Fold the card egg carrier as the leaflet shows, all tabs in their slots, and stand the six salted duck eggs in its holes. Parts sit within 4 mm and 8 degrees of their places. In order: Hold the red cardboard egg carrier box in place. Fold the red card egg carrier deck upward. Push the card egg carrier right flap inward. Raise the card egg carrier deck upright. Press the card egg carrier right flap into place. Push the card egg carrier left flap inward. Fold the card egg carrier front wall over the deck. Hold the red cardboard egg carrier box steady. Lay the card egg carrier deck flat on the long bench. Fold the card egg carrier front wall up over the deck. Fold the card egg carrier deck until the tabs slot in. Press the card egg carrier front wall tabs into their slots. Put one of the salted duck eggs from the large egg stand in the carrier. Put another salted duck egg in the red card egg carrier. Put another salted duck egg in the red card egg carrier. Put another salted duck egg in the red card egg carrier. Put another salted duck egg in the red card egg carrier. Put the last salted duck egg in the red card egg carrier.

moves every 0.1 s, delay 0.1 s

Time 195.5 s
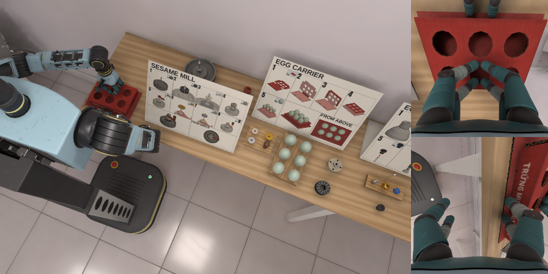C571 R384814374522582553532443575093t518442631i519551632m481551632r481443631e447760334 L397799408498600493406501535002t518509631i519491631m481491631r481510631e323743403

R501501500i500502500m500499500
Ri500503500m500501500 Li500496501
Ri500504500m500502500 Lt500504501
Ri500504499m500503500
Ri500503499m500503500 Lt501505501m500497500
Ri500503498m500504499 Lt501505502
Ri500504499m500504499 Li500495502
R500500501i500504499
Ri500504499 Lm500497501
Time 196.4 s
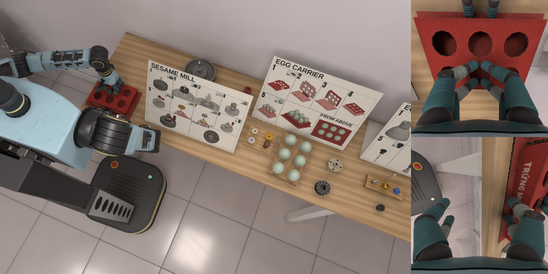C571 R384814374522582553532443576098t518442631i519555632m481557631r481443631e447760334 L397799408498600493406501535002t518509631i519491631m481490631r481510631e323743403

Ri500505499
R501500501
R501500502i500506499
Ri500506498
Ri500507498 Li500494503m500498502
Ri500508498
hold
Ri500509498m500501500
Lt501504502
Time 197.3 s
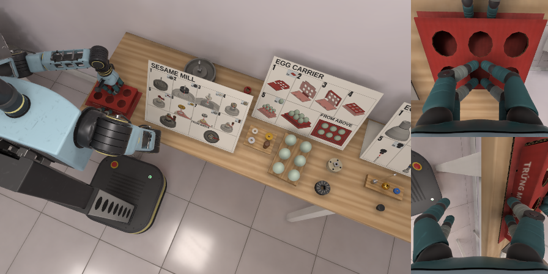C571 R384814374522582553532443576099t518442631i519557631m481557631r481443631e447760334 L397799408498600493406501535004t519511631i519490632m481489632r481510631e323743403

L499504499m500500499
hold
Ri500508498 Lm500501499
R500499501t500507501i500499499m500495500r500505500 Li500495501
R500497499t500513501i500490500m500489500r500511500 Lt501503501
R499493497499500500500t500513501i500489500m500489500r500511500
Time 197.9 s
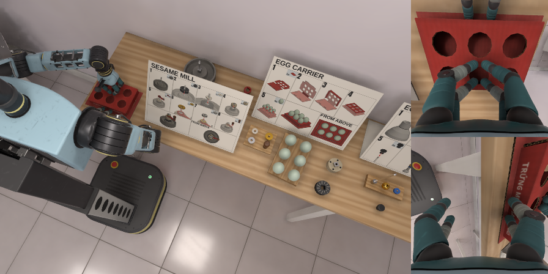C571 R384814374522582553532443576091t518448631i519555631m481554631r481447631e447760334 L397799408498600493406501535004t519510632i519490632m481490631r481510631e323743403

R501485495496500502500t500511500i500488500m500489500r500511500 L499503498
R504477495493501503500t500510500i500489500m500489500r500511500 L499501498t500503501
R510474499490502504500t500510500i500489500m500489500r500511500e514495504 L499497498
R515474503488502505500t500509500i500489500m500489500r500511500 L499491498i500497501
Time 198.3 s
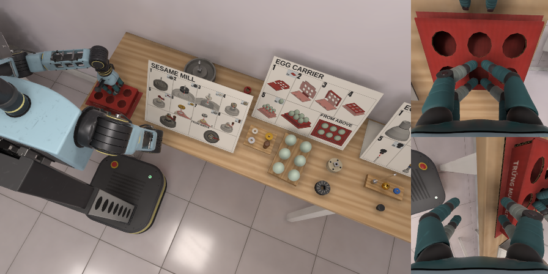C571 R385808373520586548534448579066t518460632i519543631m481543631r481458631e448760334 L397799408498600493406501535006t519511632i519488632m481490631r481510631e322743403

R517473505487502505500t500504500i500495500m500495500r500504500 L499479498t500501500i500499500
R518471506487501506500t500503500i500495500m500495500r500505500 L499468499501501499500t500498499i500503499
R518471507487501506500t500503499m500497499r500504499 L494462499502503499500t499497499i500504499
R517471507487501506500t500508498i500489498m500489498r500511498 L487462499502504499500
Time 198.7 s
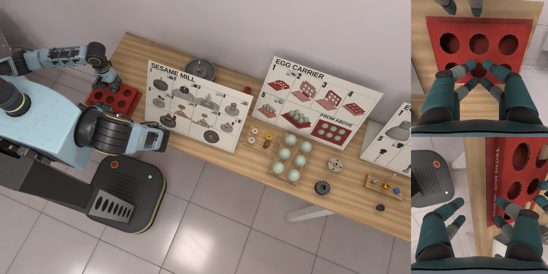C571 R392797375513594532539466586051t518467632i519534631m481534631r481466631e456757335 L396789408499600494407501536007t519511632i519488632m481490631r481510631e321741405

R517471507487502505500t500503499i500496499m500496499r500504499 L479464499502504500500e482486510
R517469507488502504500t500498500i500500499m500500501r500499500 L473467499502504500500e476480513
R518469508489502504500i500503501m500503501 L468472500502504500500e470479511
R519469509490502504500e512489516 L465477501502504500500e465477509
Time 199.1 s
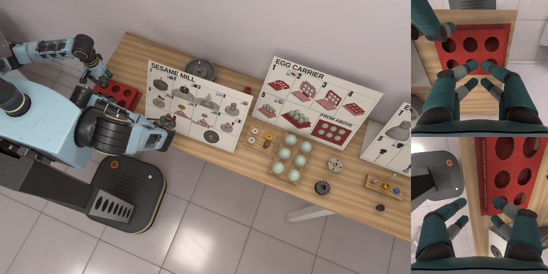C571 R398787377507598517542482589046t518469631i519531630m481531631r481469631e459756337 L388777408500600498409501541004t518510631i519490631m481490631r481510631e313735409

R520469510490502504500e520481525 L462482501501504500500e461475506
R521468510491502504500e525474530 L460485501501504500500
R522468510491502504500e526471528 L458488501501503500500
R520469508491502504500e523472523 L460492501501503500500
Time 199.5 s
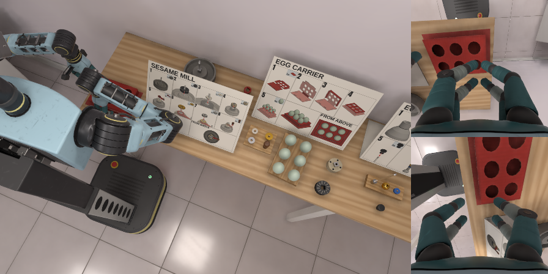C571 R405776381502600506544494589048t518468631i519532631m481532631r481468631e467748346 L374771409501600500411501545004t518510631i519490631m481490631r481510631e298727409

R513479505e515480515 L472496500
R506489502496501501500 L485498499
R502497500
hold
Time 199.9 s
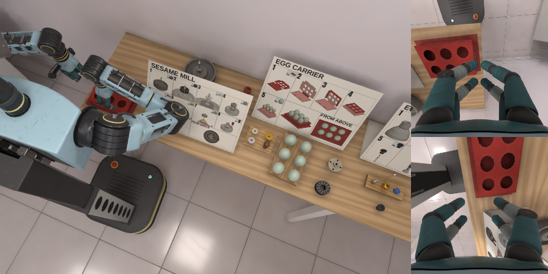C571 R408770382500600500545500589048t518468631i519532631m481532631r481468631e471743349 L367770409501600500411501546004t518510631i519490631m481490631r481510631e291725407

hold
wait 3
L500499498
hold
hold
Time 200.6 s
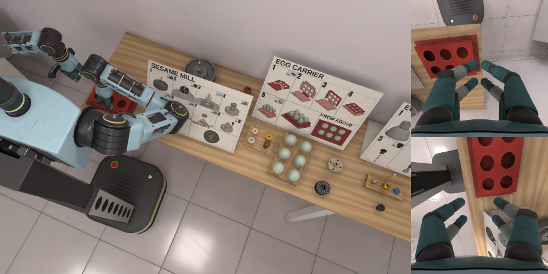C571 R408770382500600499546501589048t518468631i519532631m481532631r481468631e471743350 L367770409501600500411501546004t518510631i519490631m481490631r481510631e291724407

hold
B500499500
B499495500
B498488500
B497482500
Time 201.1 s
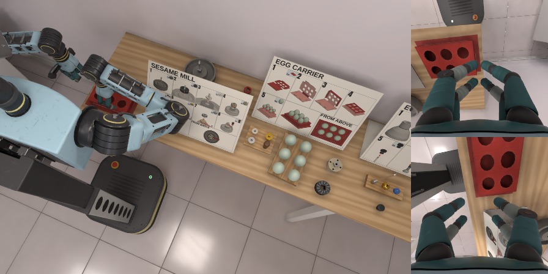C571 R409770381500600499546501589048t518468631i519532631m481532631r481468631e473743348 L368770409501600500411501546004t518510631i519490631m481490631r481510631e293724406

B497476500
B496470500
B495465500
B494460500
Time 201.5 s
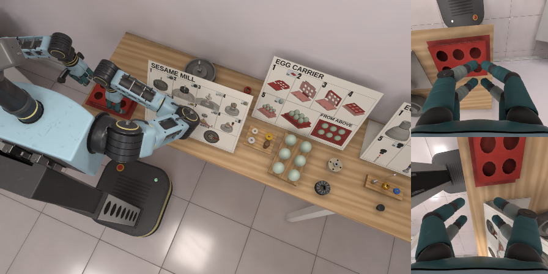C571 R421770375500600499546501589048t518468631i519532631m481532631r481468631e484743343 L380770403501600500411501546004t518510631i519490631m481490631r481510631e304725401

B493455500
B493450500
B492446500
B491442500
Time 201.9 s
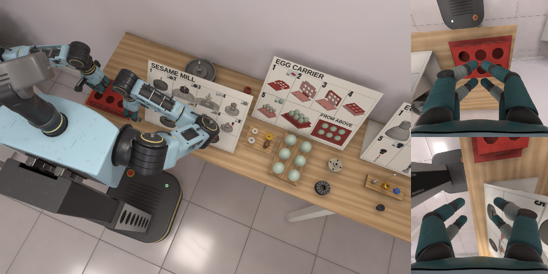C571 R440770366500600499546501589048t518468631i519532631m481532631r481468631e503743333 L399770393501600500411501546004t518510631i519490631m481490631r481510631e323724391

B491439499
B491436499
B490433500
B490431500
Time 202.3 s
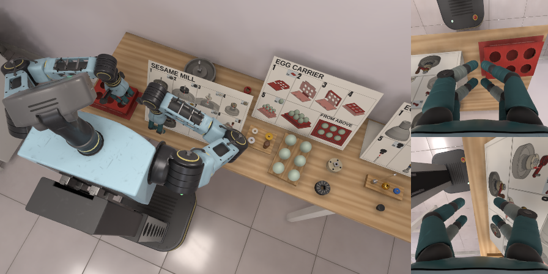C571 R465770353500600499546501589048t518468631i519532631m481532631r481468631e528743320 L424770380501600500411501546004t518510631i519490631m481490631r481510631e348724378

B490429500
B490429500
B489428500
B489428500
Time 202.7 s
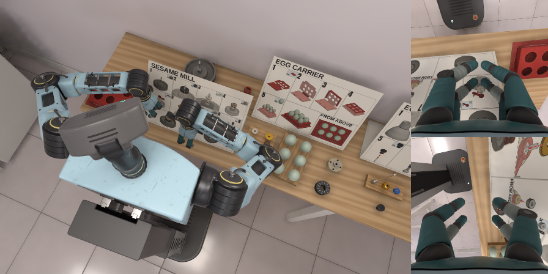C571 R493770339500600499546501589048t518468631i519532631m481532631r481468631e556743306 L452770366501600500411501546004t518510631i519490631m481490631r481510631e376724364

B490429500
B490431500
B490432500
B490434500
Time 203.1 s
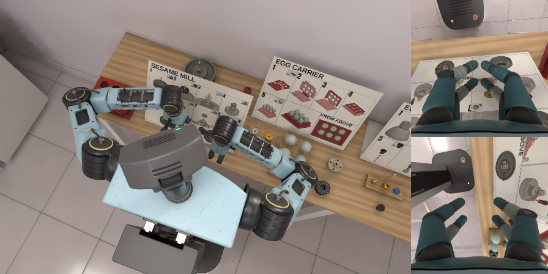C571 R521770324500600499546501589048t518468631i519532631m481532631r481468631e583743292 L479770352501600500411501546004t518510631i519490631m481490631r481510631e403724350

B491436500
B491440500
B492444500
B492448499
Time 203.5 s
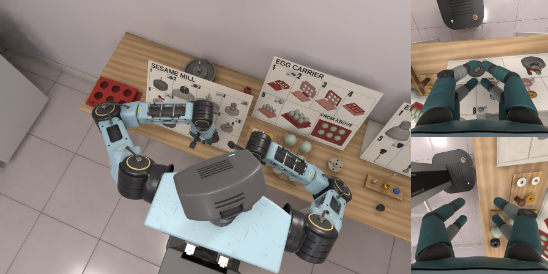C571 R545770312499600499546501589048t518468631i519532631m481532631r481468631e607743280 L503770339501600500411500546004t518510631i519490631m481490631r481510631e427724338

B493452499
B494456500
B495461500
B495467500
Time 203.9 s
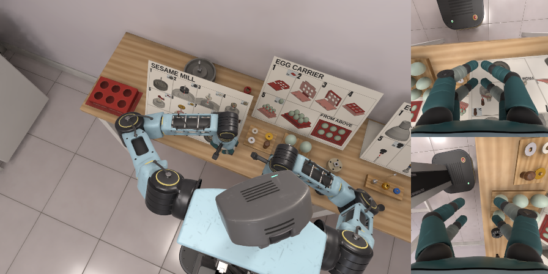C571 R562770303499600499546501589048t518468631i519532631m481532631r481468631e624743271 L521770331501600500411500546004t518510631i519490631m481490631r481510631e444724329

B496473500
B497479500
B498485500
B498491500
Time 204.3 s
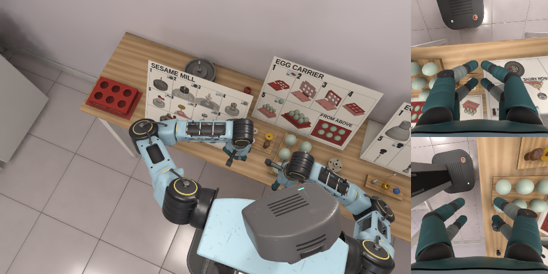C571 R570770299499600499546501589048t518468631i519532631m481532631r481468631e632743267 L529770326501600500411500547004t518510631i519490631m481490631r481510631e452724325

hold
hold
hold
hold
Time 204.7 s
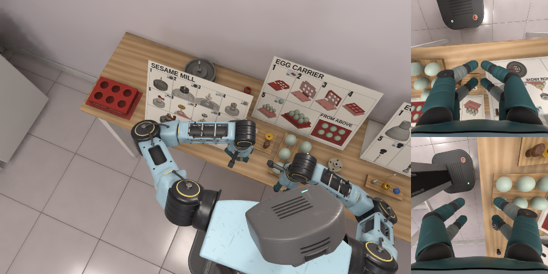C571 R571770298500600499546501589048t518468631i519532631m481532631r481468631e634743266 L530770326501600500411501546004t518510631i519490631m481490631r481510631e454724324

hold
hold
R503501500 L502500499t500507500i500493500m500493500r500507500
R506502502e509493501 L503500499t500519500i500481500m500482500r500519500
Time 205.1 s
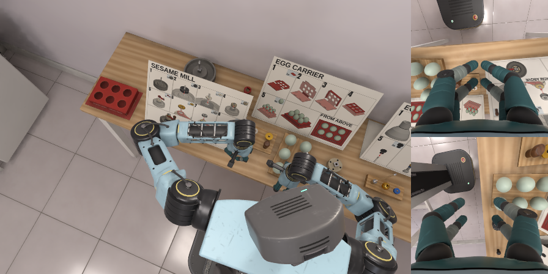C571 R571770298500600499546501589048t518468631i519532631m481532631r481468631e634743266 L530770326501600500411501546006t518511631i519489631m481489631r481511631e454724324

R512505506e516486500 L505500499t500521500i500479500m500479500r500521500
R518507509e522481499 L507500499
R523510513e525477498 L510500499
R526514514e526475497 L511501499
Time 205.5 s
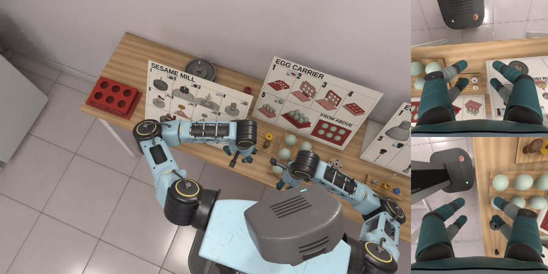C571 R576773302500600499546501589048t518468631i519532631m481532631r481468631e640737265 L532770326501600500411501547046t518531631i519469632m481469631r481531631e456725325

R527517515e522480494 L512501499
R526520515 L512501499
R523523514 L512501499
R518526512501499500500 L511501500
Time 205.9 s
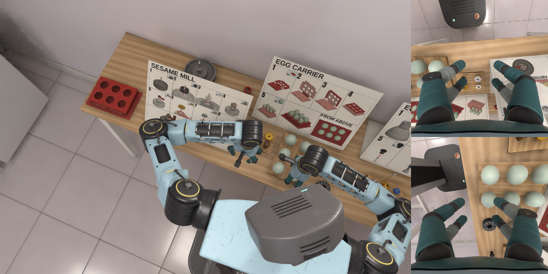C571 R586780307500600499546501589048t518468631i519532631m481532631r481468631e647732263 L536771326500600500411500546048t518532631i519468631m481468631r481532631e461727326

R513529509 L512501500
R509531507 L512502500
R506532503 L512501499
R503530501 L510501499
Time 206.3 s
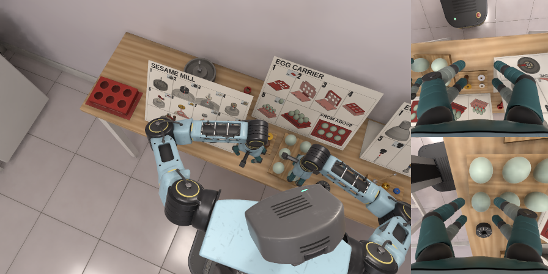C571 R590791311500600499545501589048t518468631i519532631m481532631r481468631e647734260 L541772326500600500411500546048t518532631i519468631m481468631r481532631e465728327

R502526499 L508500499
R501520499 L506501499
R501514499 L505501499
R500509499 L504500499
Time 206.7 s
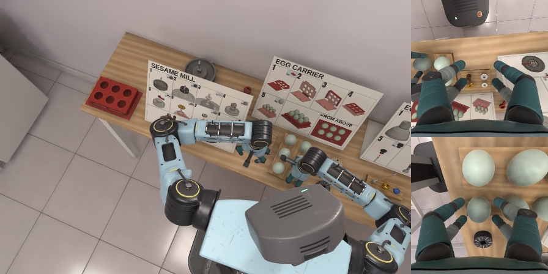C571 R590799311500600499545501589048t518468631i519532631m481532631r481468631e646736259 L544772326501600500411501547048t518532631i519468631m481468631r481532631e468729328

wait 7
R499499499
hold
hold
R500499498t500505501i500495500m500495500r500505501
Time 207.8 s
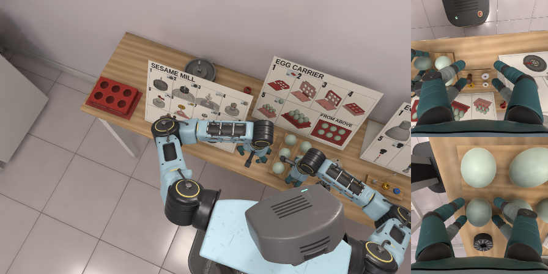C571 R590800311500600500545500589048t518468631i519532631m481532631r481468631e645737259 L544772326501600500411501546048t518532631i519468631m481468631r481532631e468729328

hold
R500499498t500505500i500495500m500495500r500505500
Rt500506500i500494500m500495500r500506500
Rt500506500i500494500m500494500r500506500
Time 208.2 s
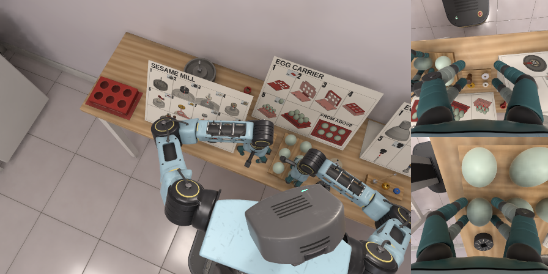C571 R590800310500600500545500589037t518474631i519527631m481527631r481473631e646737258 L544772326501600500411501546048t518532631i519468631m481468631r481532631e468729328

Rt500506500i500494500m500494500r500505500
Rt500506500i500494500m500498500r500506500
Rt500502499i500498499r500502499
Rt500504498i500494498m500493498r500507498
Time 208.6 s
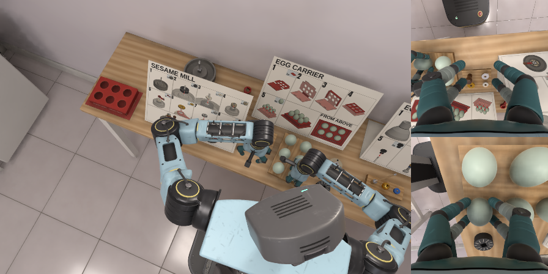C571 R590800310500600500545500589028t518479632i519522632m481525632r481477632e646737258 L544772326501600500411501546048t518532631i519468631m481468631r481532631e468729328

R500500499t500505498i500492497m500490497r500508497
Rr500508498
hold
Rm500492498
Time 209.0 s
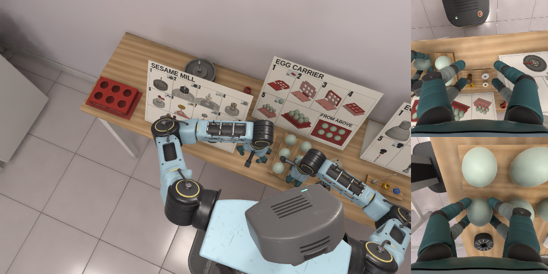C571 R590800310500600500545500589026t519479631i519521631m481523631r481478631e646737258 L544772326501600500411501546048t518532631i519468631m481468631r481532631e468729328

hold
R500497499
R500494498
R500488498
R501481498
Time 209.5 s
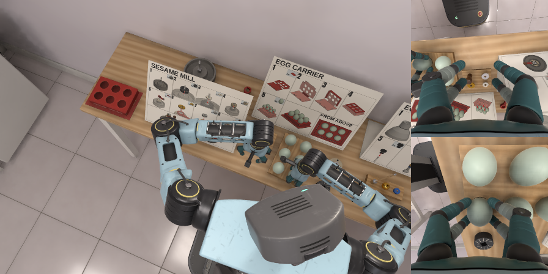C571 R590798310500600500545500589026t519479631i519521631m481523631r481478631e646736258 L544772326501600500411501547048t518532631i519468631m481468631r481532631e468729328

R503473498
R506468496 L500500499
R509467493t500505499i500492498m500491498r500508498 L503500498
R514468490m500490497r500510497 L508500497
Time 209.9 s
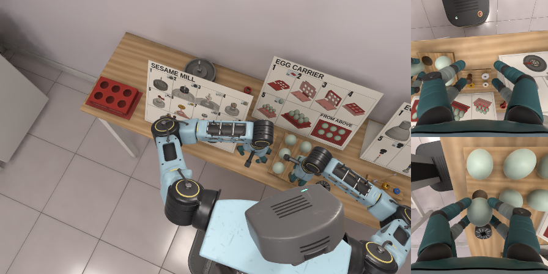C571 R592788309500600500545500589026t519479631i519521631m481523631r481478631e649733258 L544772326501600500411501547048t518532631i519468631m481468631r481532631e469729328

R519473487t500506498i500490497m500489497 L517501495
R524478484 L525502492
R527483483r500510497 L533502489
R528486482 L537503488
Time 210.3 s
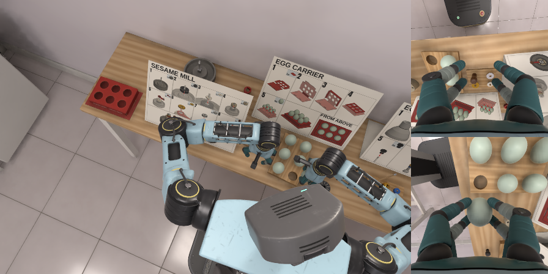C571 R599780305500600500545500589025t519480631i519521631m481523631r481478631e653729253 L551773325500600500411500547048t518532631i519468631m481468631r481532631e474730329

R529489481 L539506488
R529490480 L540511488
R526491481 L538518489
R522492483 L534525490
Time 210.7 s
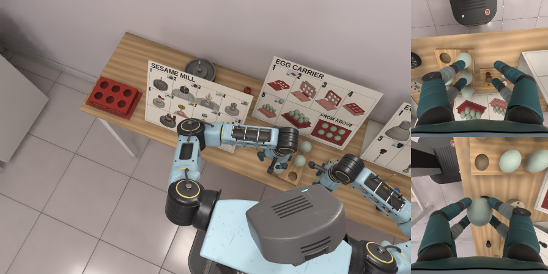C571 R610776298499600500545500589025t519480631i519521631m481523631r481478631e661720240 L567777320500600500411500546048t518532631i519468631m481468631r481532631e491733328

R516494487 L525532493
R511496492 L517537495
R505498496 L509538498
L505536500
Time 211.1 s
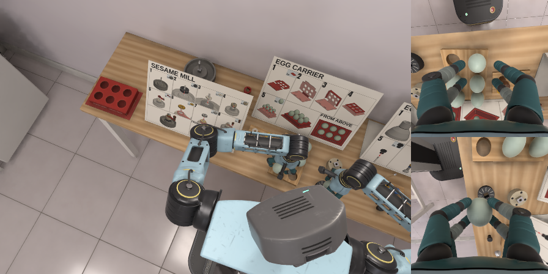C571 R615774294499600500545500589025t519480631i519521631m481523631r481478631e663716235 L574787319500600500411500546048t518532631i519468631m481468631r481532631e498735325

R499499499 L501531501
L499526501
L498519500
L498512500
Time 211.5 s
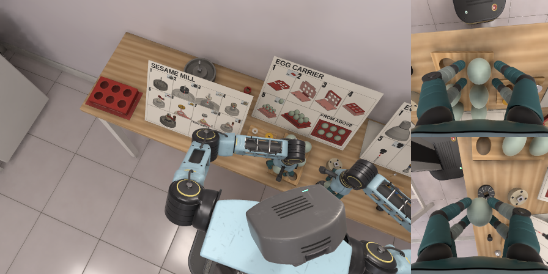C571 R616774294500600500545500589025t519480631i519521631m481523631r481478631e663716235 L575799319500600500411500547048t518532631i519468631m481468631r481532631e499739322

L498506499
hold
hold
hold
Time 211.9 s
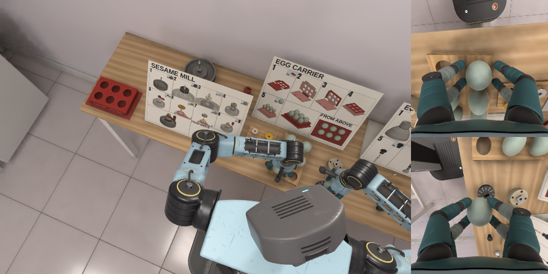C571 R616774294500600500545500589025t519480631i519521631m481523631r481478631e663716235 L575800319501600500411501547048t518532631i519468631m481468631r481532631e498739322

hold
hold
L498499500
R498499500
L498499500
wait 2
L499499499t500495500i500506500m500505500r500495500
L500499498
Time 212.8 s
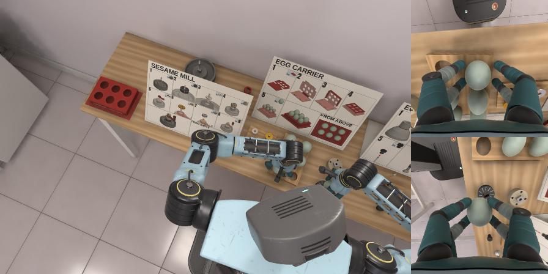C571 R615774294500600500545500589025t519480631i519521631m481523631r481478631e663716235 L575800319501600500411501547047t518532631i519468631m481468631r481532631e498739322

Lt500495500m500505500r500495500
L500499499t500494500i500506500m500505500r500495500
Lt500494500i500506500m500505500r500495500
Lt500494500i500506500m500505500r500495500
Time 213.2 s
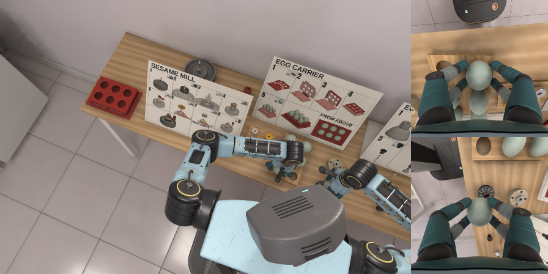C571 R615774294500600500545500589025t519480631i519521631m481523631r481478631e663716235 L575800319501600500411500546033t518525631i519475632m481474631r481526631e498739322

Lt500494500i500501500m500505500r500495500
Lt500499500m500501500r500495500
Lt500496499i500507498m500505499r500496499
Lt500493497i500513496m500510497r500492497
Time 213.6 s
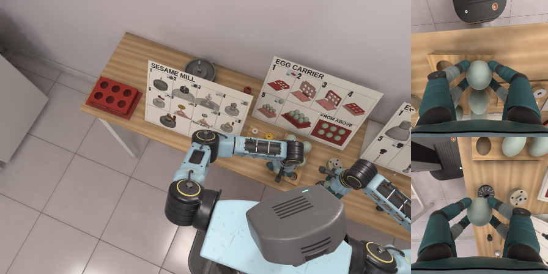C571 R615774294500600500545500589025t519480631i519521631m481523631r481478631e663716235 L575800319501600500411501547030t518522632i519476632m481475632r481522632e498739322

Lt500494498i500511497m500509497r500494498
hold
Li500509498
Lm500507498
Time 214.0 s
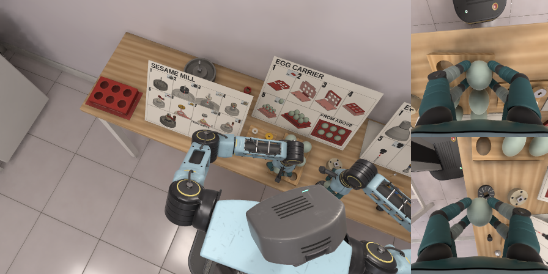C571 R616774294500600500545500589025t519480631i519521631m481523631r481478631e663716235 L575800319501600500411501547027t518521631i519478631m481477631r481522631e499739322

L498496499
L498492499
L498486499
L498481500
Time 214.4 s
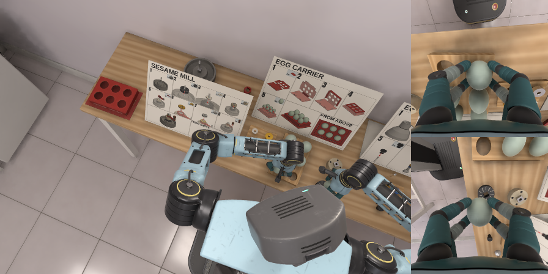C571 R615774294500600500545501589025t519480631i519521631m481523631r481478631e663716235 L575799319501600500411501547027t518521631i519478631m481477631r481522631e498739322

L498473499
L498467499500500501500m500508498r500493498
L496464498t500494498i500511497m500509498r500492498
L492464497t500493498m500510497r500491497
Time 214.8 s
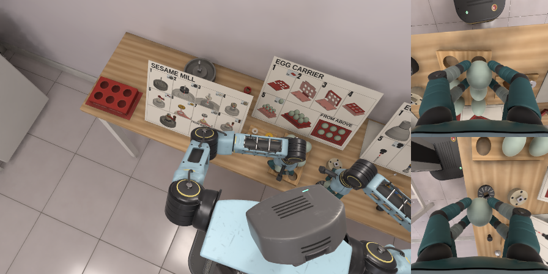C571 R615774294500600500545501589025t519480631i519521631m481523631r481478631e663716235 L575789319500600500411500546027t518521631i519478631m481477631r481522631e498736324

Rt499505499i501490497m501489497r501510497 L485467495
L480471494e486491509
R498499499 L480478495e486491509
Ri501491497m501489497r501510497 L484486496e489490508
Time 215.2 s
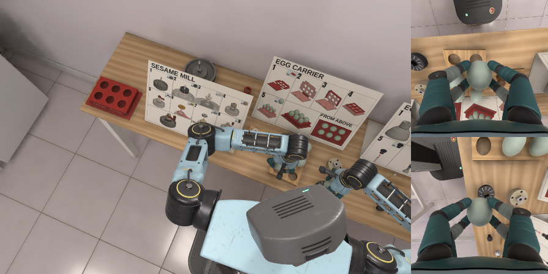C571 R616774294499600500545501589026t518479631i519521631m481523631r481478631e663716235 L570778317501600500411500546027t519521631i519478631m481477631r481522631e494733327

L490493497
hold
hold
hold
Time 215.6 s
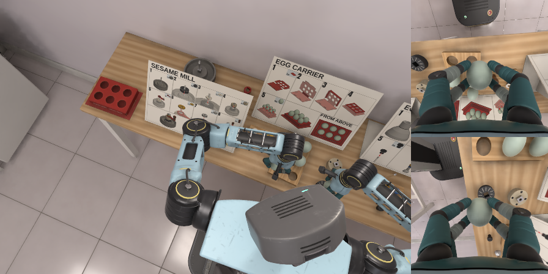C571 R615774294500600500545500589026t518479631i519521631m481523631r481478631e663716235 L567775316500600500411500546027t519521631i519478631m481477631r481522631e492732328

B500501500
B500506500
B501512500
B501518500
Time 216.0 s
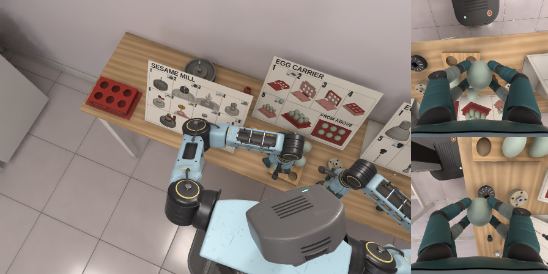C571 R614774295499600500545501589025t518479631i519521631m481523631r481478631e661716236 L565775317500600500411499546027t519521631i519478631m481477631r481522631e490732329

B501524500
B502531500
R498499499 B503536500
B503541500
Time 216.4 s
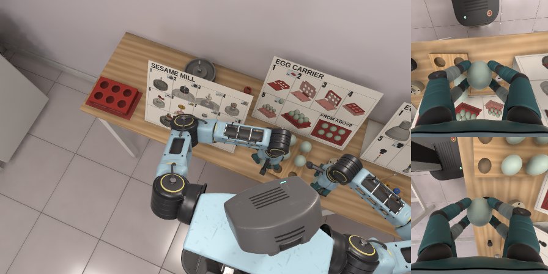C571 R601774300500600500545500589025t518479631i519521631m481523631r481478631e649716241 L553775322500600500411500546027t519521631i519478631m481477631r481522631e478732334

B502547500
B503552500
B503556500
B503560500
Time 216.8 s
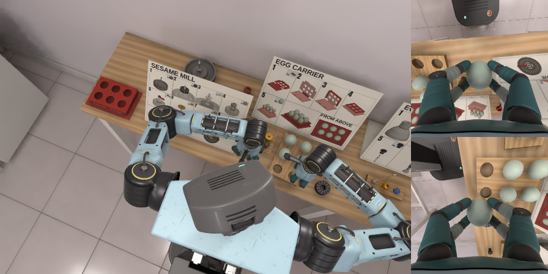C571 R581774308500600500545500589025t518479631i519521631m481523631r481478631e629716249 L533775330500600500411500546027t519521631i519478631m481477631r481522631e458732343

B504563500
B504566500
B504569500
B504571500
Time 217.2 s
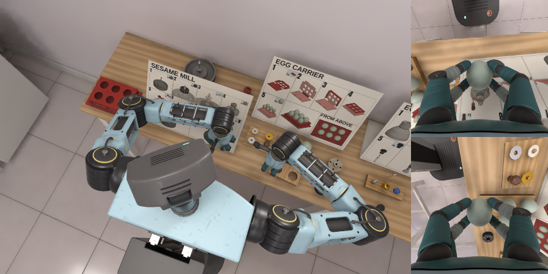C571 R558774318499600500545501589025t518479631i519521631m481523631r481478631e609716257 L510775340500600500411500546027t519521631i519478631m481477631r481522631e438732350

B504572500
B504573500
B505574500
B505574500
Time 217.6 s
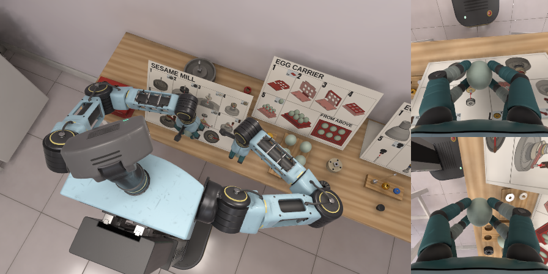C571 R525774331500600500545500589025t518479631i519521631m481523631r481478631e573716272 L477775353500600500411500546027t519521631i519478631m481477631r481522631e402732365

B504573500
Li501511496m501510497r501491497 B504571500
B504569500
B504567500
